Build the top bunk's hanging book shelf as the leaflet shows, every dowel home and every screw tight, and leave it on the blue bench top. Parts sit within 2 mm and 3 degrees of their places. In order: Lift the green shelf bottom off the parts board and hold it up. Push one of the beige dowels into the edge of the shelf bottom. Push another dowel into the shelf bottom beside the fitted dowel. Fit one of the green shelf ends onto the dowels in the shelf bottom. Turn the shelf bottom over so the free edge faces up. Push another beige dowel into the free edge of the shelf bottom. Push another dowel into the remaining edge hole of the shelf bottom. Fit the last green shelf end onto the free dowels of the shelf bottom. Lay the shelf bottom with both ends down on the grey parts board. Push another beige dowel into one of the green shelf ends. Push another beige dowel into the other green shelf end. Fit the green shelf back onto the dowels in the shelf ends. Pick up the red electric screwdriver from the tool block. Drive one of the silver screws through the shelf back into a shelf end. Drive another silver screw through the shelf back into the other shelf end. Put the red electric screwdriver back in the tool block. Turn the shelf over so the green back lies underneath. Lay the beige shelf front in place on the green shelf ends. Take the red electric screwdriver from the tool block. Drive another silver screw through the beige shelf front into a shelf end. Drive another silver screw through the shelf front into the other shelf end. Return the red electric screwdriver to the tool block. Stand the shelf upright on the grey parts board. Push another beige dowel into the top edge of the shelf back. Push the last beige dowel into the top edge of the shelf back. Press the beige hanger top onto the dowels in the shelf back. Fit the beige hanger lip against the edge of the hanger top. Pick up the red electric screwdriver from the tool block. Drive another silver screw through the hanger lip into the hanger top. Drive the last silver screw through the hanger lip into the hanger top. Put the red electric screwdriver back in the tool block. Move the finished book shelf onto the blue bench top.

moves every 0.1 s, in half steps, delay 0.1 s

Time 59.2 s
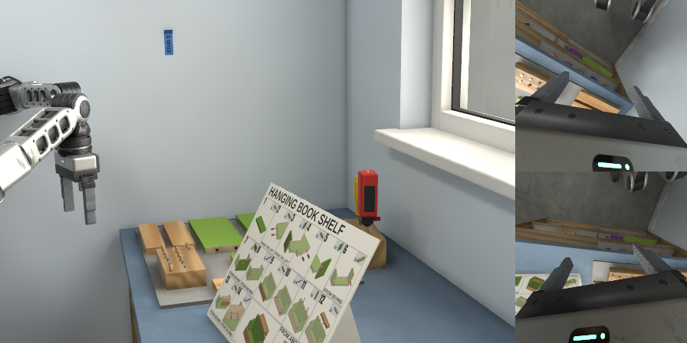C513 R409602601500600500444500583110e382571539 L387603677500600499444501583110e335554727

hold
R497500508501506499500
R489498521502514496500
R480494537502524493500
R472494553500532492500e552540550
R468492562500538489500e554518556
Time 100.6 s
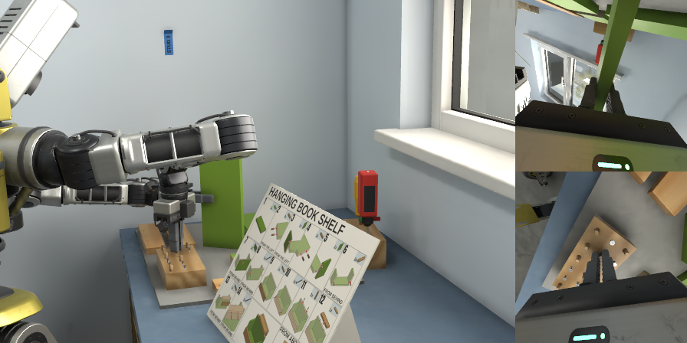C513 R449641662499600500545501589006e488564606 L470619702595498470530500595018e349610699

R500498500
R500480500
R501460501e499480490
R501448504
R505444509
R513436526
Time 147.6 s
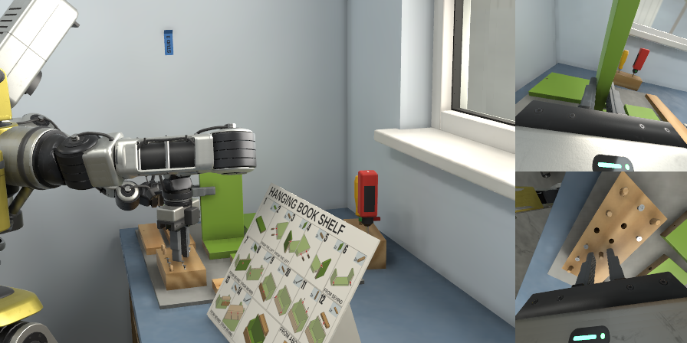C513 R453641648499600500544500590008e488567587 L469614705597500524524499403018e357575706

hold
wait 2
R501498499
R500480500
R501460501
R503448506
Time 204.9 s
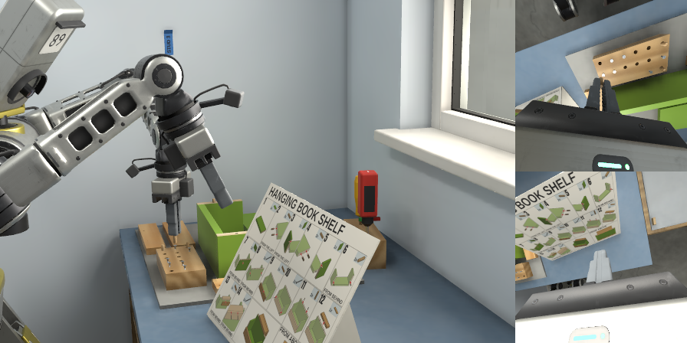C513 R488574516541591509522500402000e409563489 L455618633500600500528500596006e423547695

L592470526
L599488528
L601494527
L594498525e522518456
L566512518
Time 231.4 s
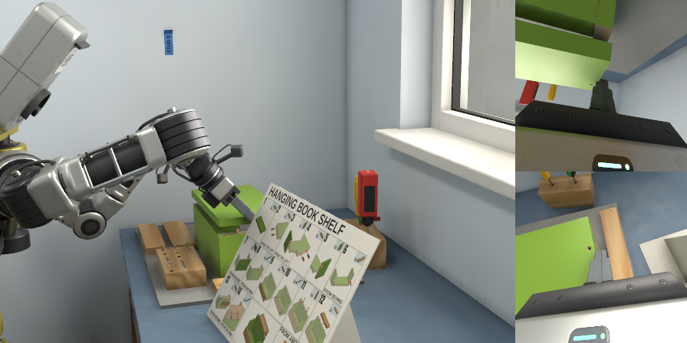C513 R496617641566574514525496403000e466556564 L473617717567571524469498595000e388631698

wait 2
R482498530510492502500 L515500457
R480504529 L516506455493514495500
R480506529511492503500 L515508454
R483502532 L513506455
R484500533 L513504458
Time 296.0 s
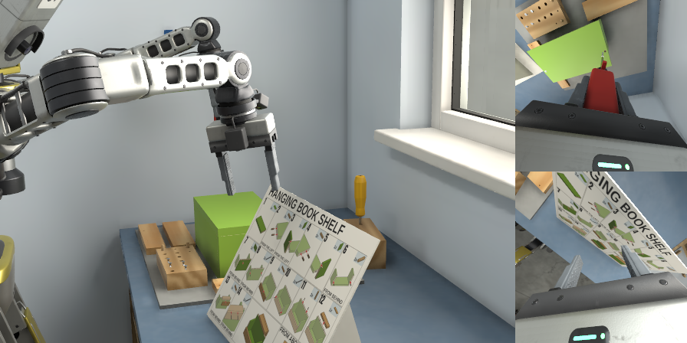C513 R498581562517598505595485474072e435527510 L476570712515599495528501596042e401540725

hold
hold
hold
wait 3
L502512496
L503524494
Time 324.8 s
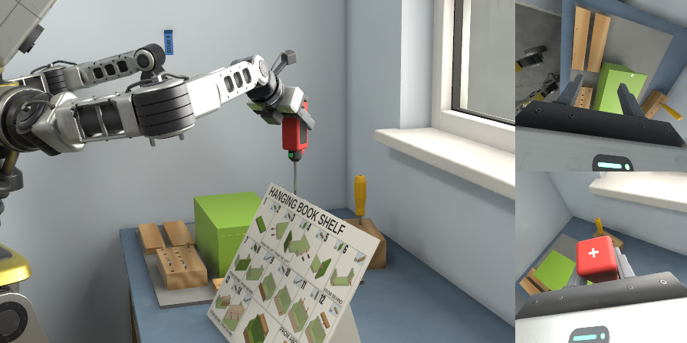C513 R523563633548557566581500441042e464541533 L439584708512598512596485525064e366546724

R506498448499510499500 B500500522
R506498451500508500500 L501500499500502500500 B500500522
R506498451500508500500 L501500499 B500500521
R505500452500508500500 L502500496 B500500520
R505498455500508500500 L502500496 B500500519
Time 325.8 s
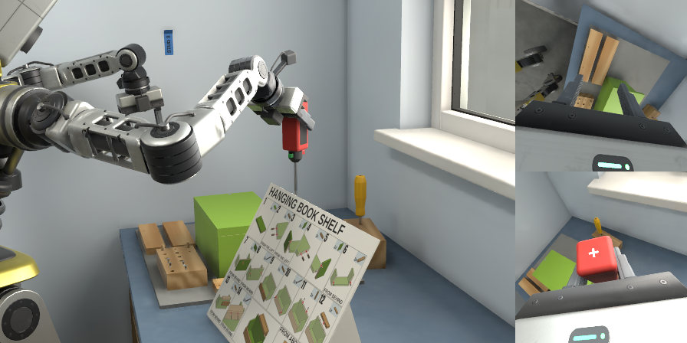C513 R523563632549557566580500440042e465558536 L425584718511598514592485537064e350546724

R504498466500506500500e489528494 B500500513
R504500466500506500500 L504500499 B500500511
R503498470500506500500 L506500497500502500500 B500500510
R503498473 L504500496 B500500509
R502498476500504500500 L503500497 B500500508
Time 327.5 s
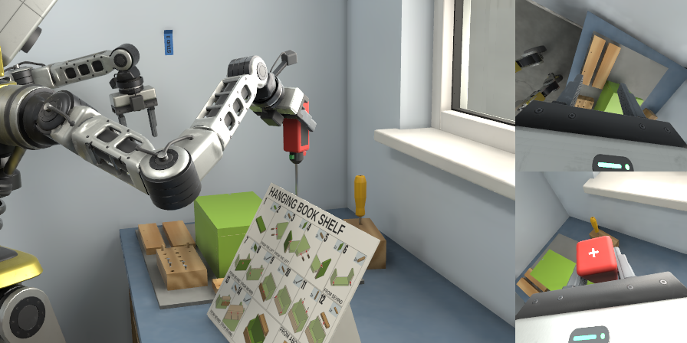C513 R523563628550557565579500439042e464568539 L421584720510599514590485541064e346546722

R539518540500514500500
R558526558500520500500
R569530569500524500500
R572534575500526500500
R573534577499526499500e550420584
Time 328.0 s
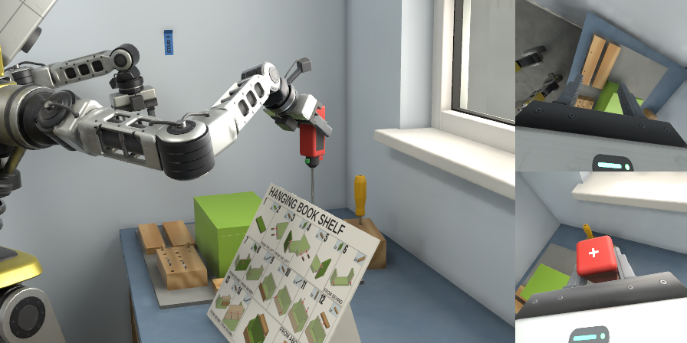C513 R537569641559558556568500427042e475550549 L421584720510598514590485541064e346546722

R572534575501526499500
R570536577500526500500
R575532575500526500500
R572532575500526500500
R571532574501526499500
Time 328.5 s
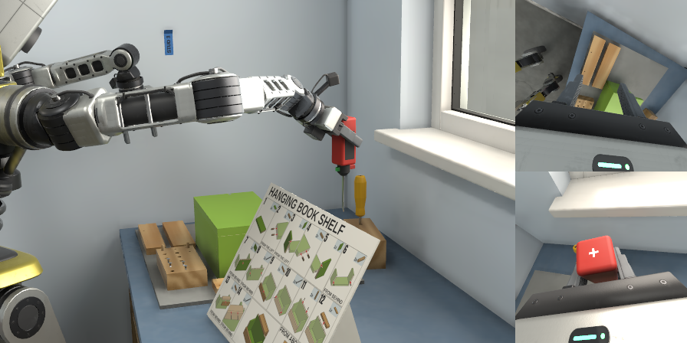C513 R557579661571558540549500413042e484538580 L421584720510598514590485541064e346546722

R565532568500524497500
R542538546500516497500
R516540520
R506524503e499506520
hold
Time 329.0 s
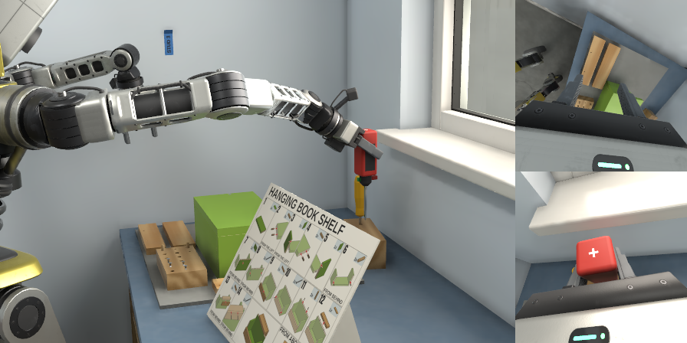C513 R568590674576557530537500407042e484543601 L421584720510598514590485541064e346546722

hold
hold
hold
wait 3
R501512499501500501500
R503526497
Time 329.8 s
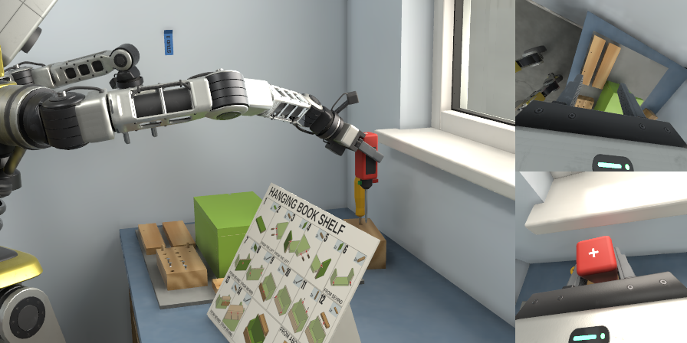C513 R569591673576557530536500407042e484543601 L421584720510599514590485541064e346546722

R501530499
R501524499
R500516500
R500512500
R499510501
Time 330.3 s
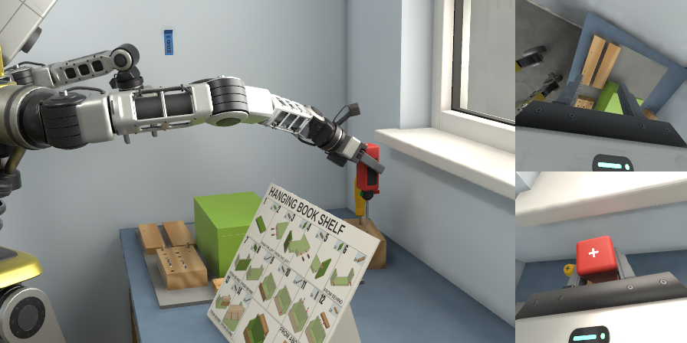C513 R569597673576557530536501407042e484546602 L421584720510599514590485541064e346546722

R500508500
R499504499
R499500499
hold
hold
hold
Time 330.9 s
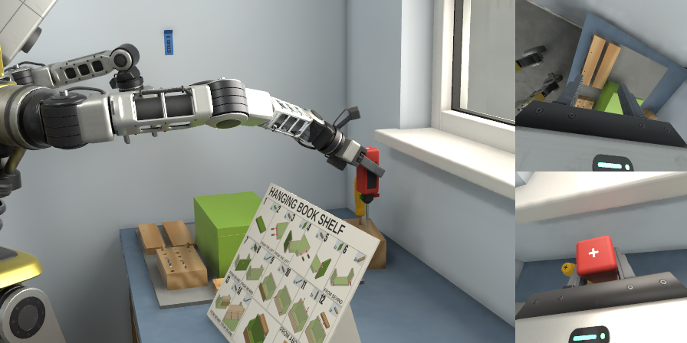C513 R569599673576557530536501407042e484547603 L421584720510599514590485541064e346546722

R500512500
R500528500
R500538500
R497536500
R497534500
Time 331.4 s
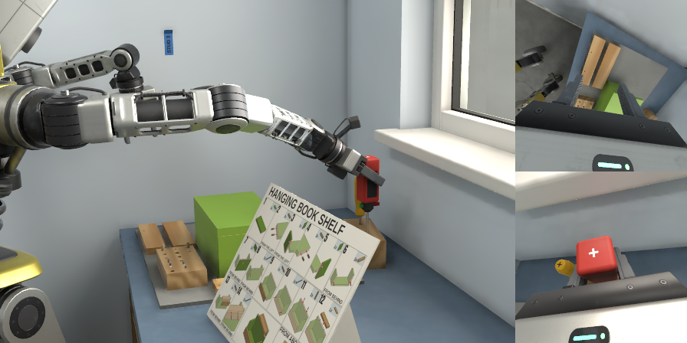C513 R569606673576557530537500407042e484550604 L421584720510599514590485541064e346546722

R497534500
R499528501
R500520500
R499510499
R499504499500500500530
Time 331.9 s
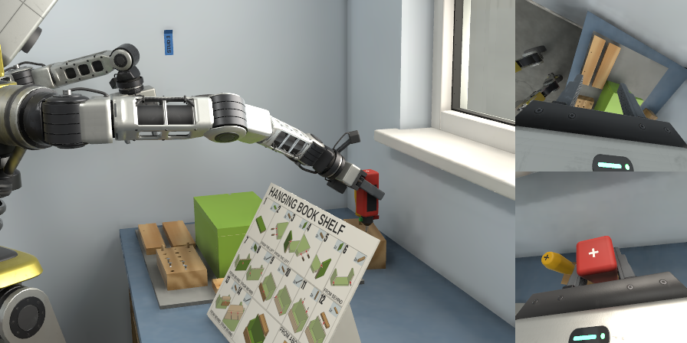C513 R569613673576557530536500407042e483554606 L421584720510599514590485541064e346546722

hold
R500500500
hold
hold
hold
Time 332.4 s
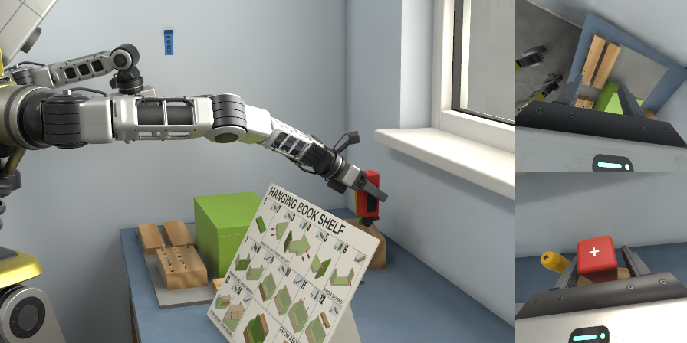C513 R569613673576557530536500407072e483554606 L421584720510599514590485541064e346546722

R497500500
R486490497
R475478490
R467470484
R462464483e506462454
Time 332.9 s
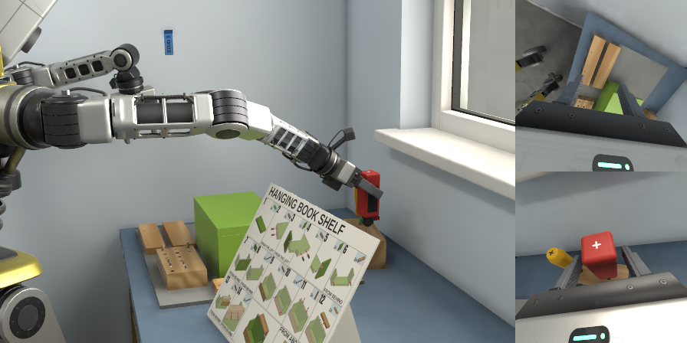C513 R564609671576557530536500407072e485550600 L421584720510599514590485541064e346546722

R454452483500502503500
R441444481500504508500
R424450480501508521500
R412462484499514534500
R401468487498516542500
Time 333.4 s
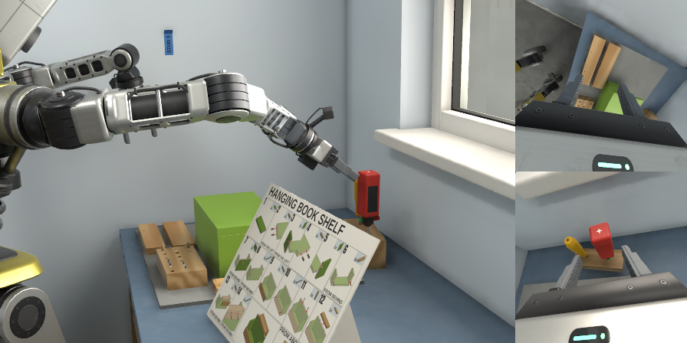C513 R547596667569567526530505405072e485540587 L421584720510599514590485540064e346546722

R394470489499518547500
R393468487501520548500
R393468487499518547500e495474491
R391468488499518547500e495476494
R391468488499518547500e496484496
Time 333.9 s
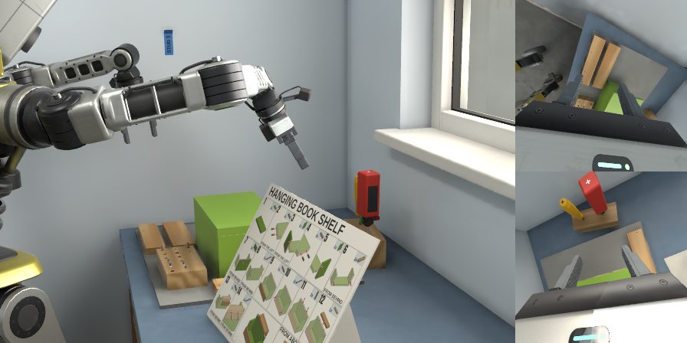C513 R519587663540590517510515402072e484534583 L421584720510599514590485541064e346546722

R397468489501518545500e496486496
R407470490500516541500
R428476493500512533500
R451484497499508523500
R475492499499504514500
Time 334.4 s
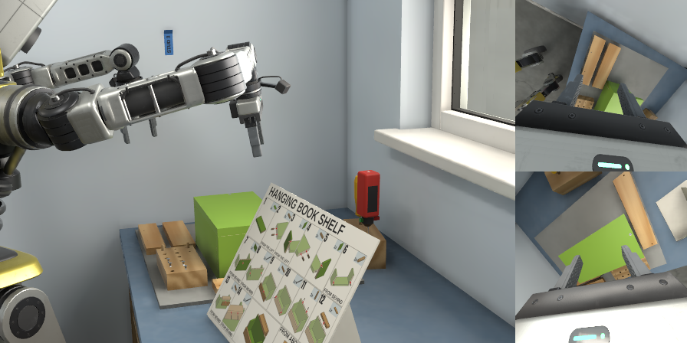C513 R497581661512598515492516402072e483532582 L421584720510599514590485541064e346546722

hold
hold
R500500500
B500500499
B500500492
B500500479
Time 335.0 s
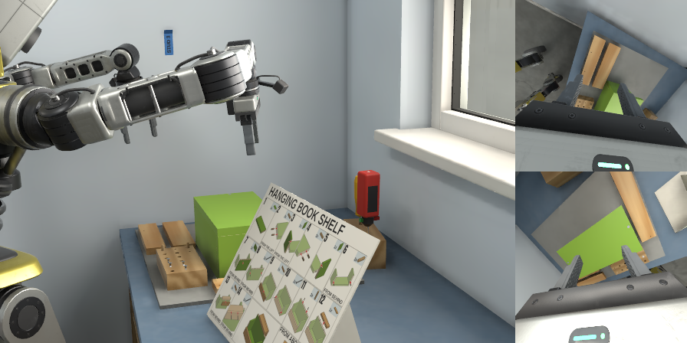C513 R496580661509599514491515402072e483532581 L422584720510599514590485540064e347546722

L501500499 B500500465
R502500496500502500500 L503500497 B500500451
B500500440
B500500433
L501500499 B500500429
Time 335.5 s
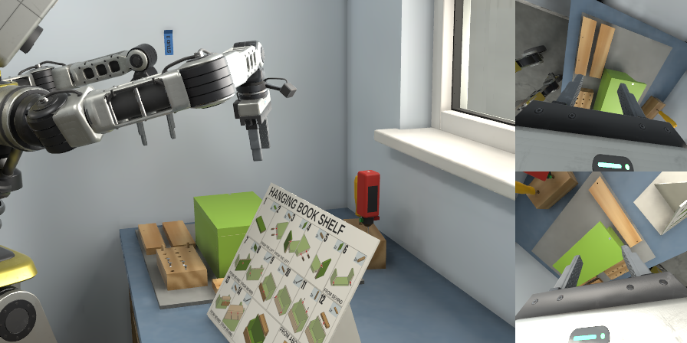C513 R503580636512599512474515405072e475532558 L439584708512599512596485525064e369546722

B500500427
B500500429
B500500435
R500500500 B500500444
B500500455
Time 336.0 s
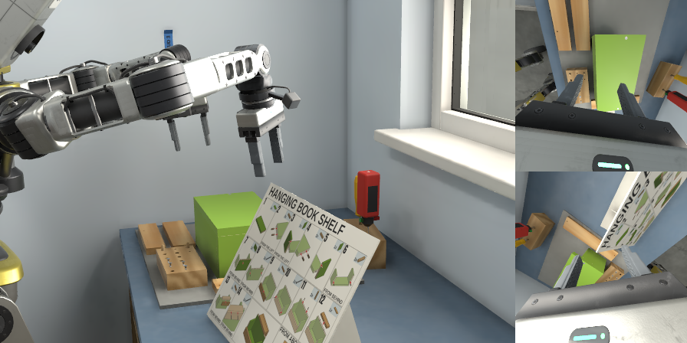C513 R505580598515599509450515414072e458532530 L462584683515599509599485499064e397546716

L499500501 B500500468
R500500503 B500500482
L498500504
R501500504
R500500503
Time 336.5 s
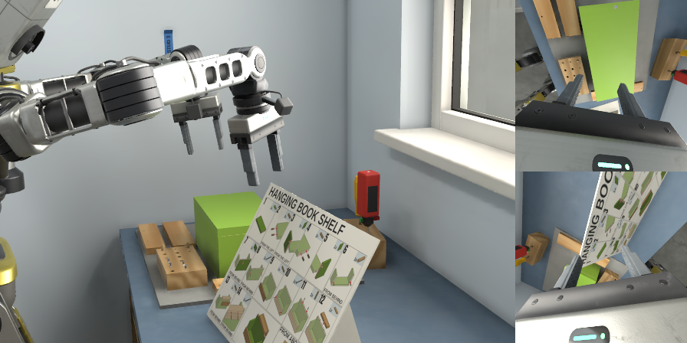C513 R503580586515599508444515419072e453532524 L467584675516598507598485491064e403546713

hold
hold
hold
hold
R499502525502492496460 L502506509497490500460
R499504555502484493460 L503514519493480498460
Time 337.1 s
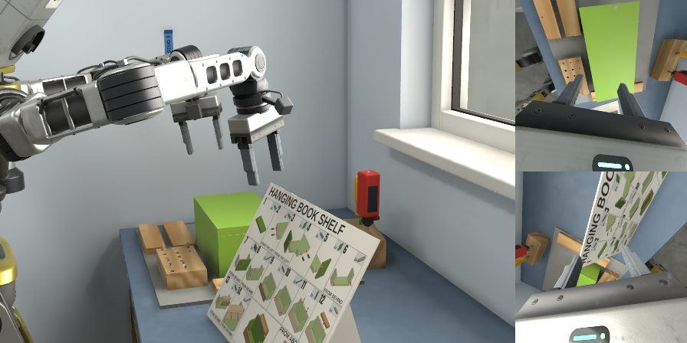C513 R503580587516598508444515419072e453532525 L467584675516599507599485492063e403546714

R498508583503478492460 L506524533489468497460
R499508599505472487462 L510534543485456495476
R497508606506470486500 L511540550480446494500
R497510606506470486500 L512544557479440495500
R497520603505468485500e522496562 L512546560479436495500
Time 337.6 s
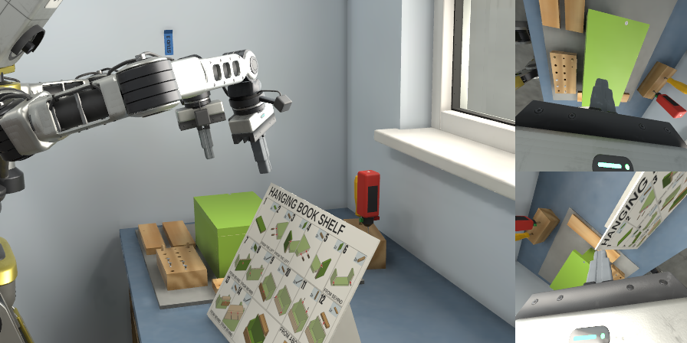C513 R503582612523596516467523409000e460530539 L470592686518598500593483532000e397554720

R499532599506466483500e519500559 L512546560478436496500
R499556582505466482500e517518542 L512546560476436498500
R500576562504466480500 L515546560476436498500
R500592538504466480500 L513546559475438499500
R502600523504470480500 L512544560474438502500
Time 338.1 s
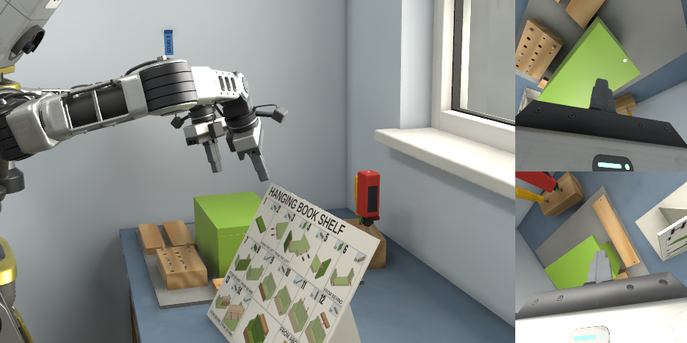C513 R503596634531591528501529404000e465536550 L473605702523597491557494582000e391562724

R501600516504474483500 L512544560474438502500e488518505
R499596514503476486500 L513546559476440503500
R500582508502484490500 L512542554479446503500
R500570506500492494500 L510538543480454502500
R500556503500496497500e504524516 L507544529484468501500
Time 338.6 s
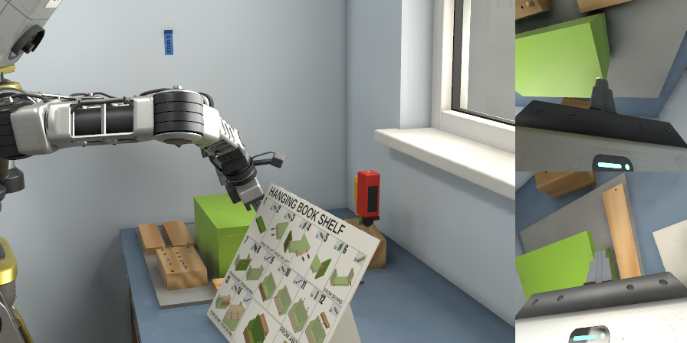C513 R503621638536586536524529407000e467548553 L476616717527595483507516599000e390567724

R499548501 L504554516491480502500
R499528501 L503556506497490500500
R501510499 L503550500
L500530500
R500500500
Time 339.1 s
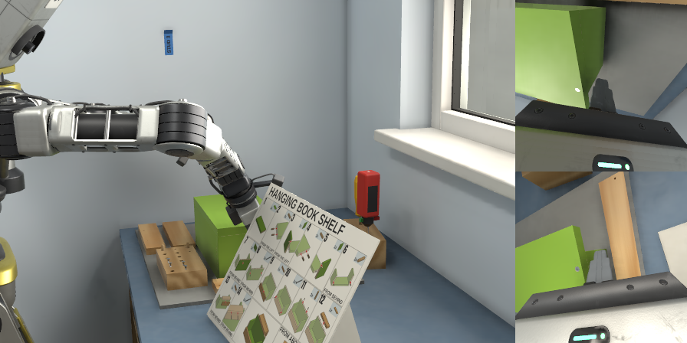C513 R503629638536586537525529408000e467551555 L477630720529594481493522597000e390573721

hold
L499500499
hold
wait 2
R500504508501502499500 L507506493500502500500
R498508515 L513510485
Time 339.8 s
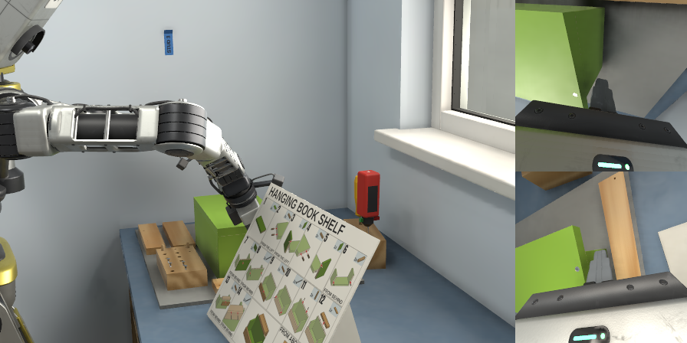C513 R503629639537585537525529408000e467551555 L478630720529594481494521597000e390573721

R496506520 L514508479499502499500
R495500518 L508502479
R495496518 L508500476
R492496524 L508500471
R492496524 L508500471
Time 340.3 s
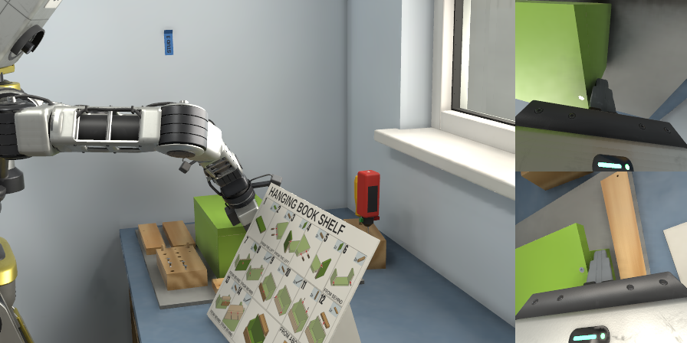C513 R502630641538586535523527407000e468552559 L479631717529594483493520598000e392574720

R492492524 L508496471
R492478524 L512484472496504498500
R493462525507496499500 L514468474
R496450528 L515456475496506496500
R496450528e500474506 L515456475495506494500
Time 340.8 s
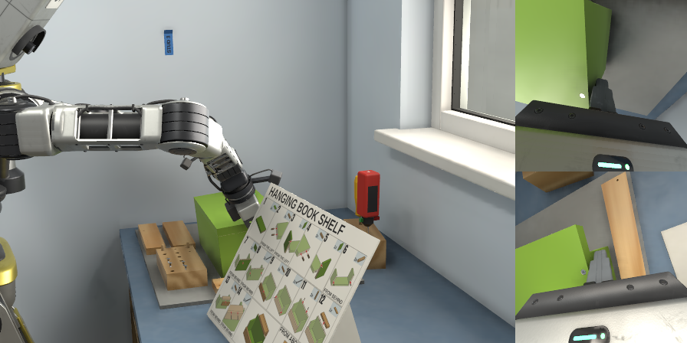C513 R503626641538586533523526406000e468550558 L480627717529594484493519598000e392572720

R500448533509498498500 L522454480496506493500e510478499
R504444534509498495500 L526452484496506493500
R508444539510498493500 L532452487496508490500
R507450537512498495500 L529460484496508490500
R489468532508496500500 L511476479496506496500
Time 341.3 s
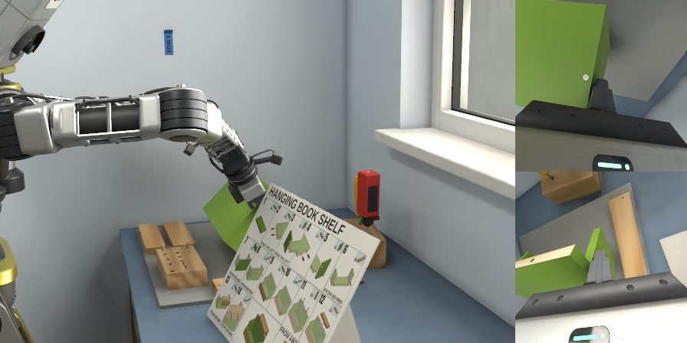C513 R506616644543584533523526406000e468545560 L485617720535592484495519598000e394567720

R469484523507496507500 L489492470494506505500
R457496518507496510500 L474500466493506510500
R453498514508496512500 L469502463493504510500
R453500511507496513500 L469502466491504508500
R457500512505496512500 L472502466491504508500
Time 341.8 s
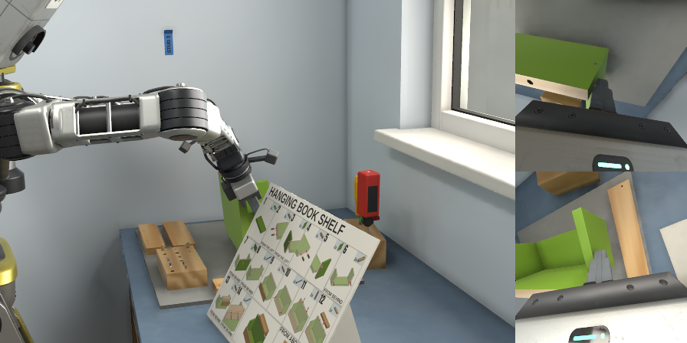C513 R499618643535588532521526406000e467545558 L477619719526595483493520598000e391568723

R461502514507496510500 L476504468493504507500
R467502514507496510500 L481504471493504504500
R470502514507498507500 L484504471491506502500
R471504516507498507500 L487506471491506502500
R470506514507496507500 L486508473493504504500
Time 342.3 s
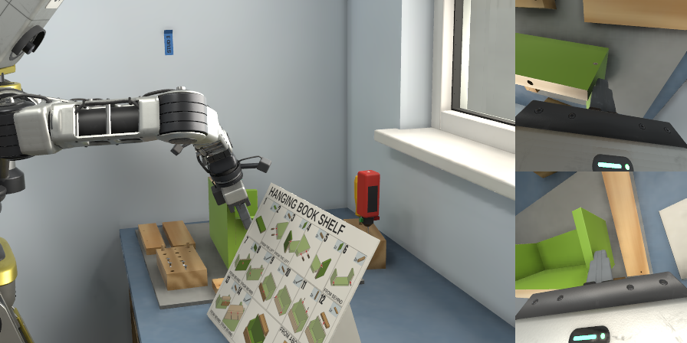C513 R492622641528591530518526405000e467546558 L470623717518596481492521597000e388570724

R471506513507496507500e500500500 L484508471493504504500
R474504513 L487508471493504501500
R477502516507498505500 L490508474493504501500
R478502515507498505500 L491506476493504501500
R481500515 L490510477
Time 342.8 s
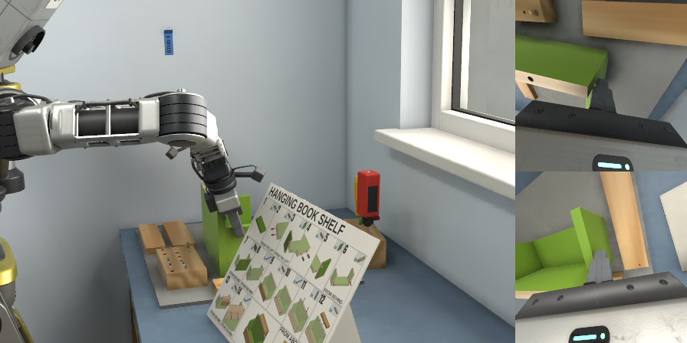C513 R487626640524593529517525405000e468547557 L466626716515597479491522597000e386571725

R491498508 L491510490
R499498499 L490510504
R503498489 L489510515e496498504
R508498485 L493508522e500494503
R529502493503500494500 L520502525502500493500
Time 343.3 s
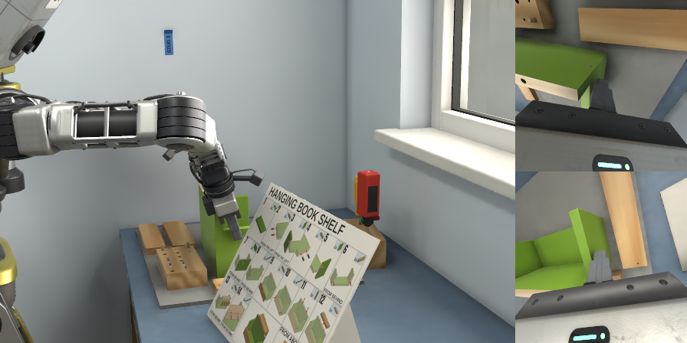C513 R487627638523592532518529406000e467548554 L464627719515596477493524597000e384571726

R552506504505500485500 L549506520505500485500
R573510514507500478500 L571510521505500476500
R579514517507500475500 L578516523507500475500
R555524515505500482500e502516523 L556528514505500482500
R524534511e502516523 L527534503
